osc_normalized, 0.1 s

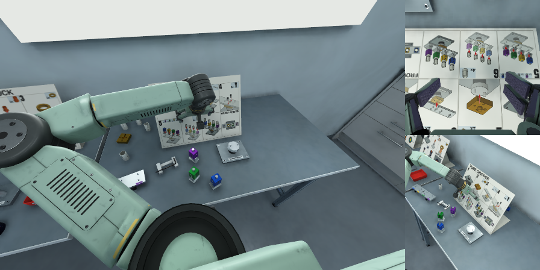R 704 -81 150, 57 0 -82, 0 100 0, 120. Base. Head -12 48. Camera 233 -16 546, 65 -14 -74, -21 -98 0

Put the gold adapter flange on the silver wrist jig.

[-0.017, 0.068, 0.006, -0.008, 0.030, 0.028, -0.33, 0.000, 0.000, 0.000, 0.000, 0.000]
